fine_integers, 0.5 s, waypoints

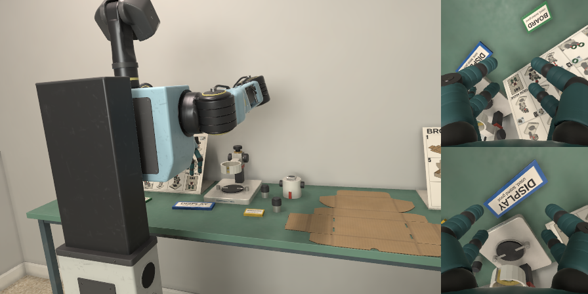R 411 23 939, 0 -1 -100, 53 85 -1, 72, tips 19 -44 131, 19 44 131, -19 44 131, -19 -44 131. L 440 197 1030, 0 0 -100, 63 78 0, 39, tips 19 27 131, 19 -28 131, -19 -28 131, -19 27 131. Base. Camera -652 -505 1262, 92 34 -20, 33 -94 -7
41128,2310,93877,8629,30141,-135,7240,1881,-4415,13057,1857,4445,13102,-1857,4439,13088,-1857,-4404,13099,43975,19680,102999,10443,29629,25,3864,1899,2698,13058,1857,-2786,13067,-1857,-2768,13083,-1857,2711,13084,0,0,0

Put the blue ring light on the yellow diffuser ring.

40516,2785,92031,8871,30084,9,7299,1880,-4435,13056,1857,4487,13100,-1857,4483,13086,-1857,-4448,13097,43994,19658,102993,10449,29644,49,3829,1902,2685,13057,1857,-2797,13110,-1857,-2797,13082,-1857,2780,13118,9,-8,0
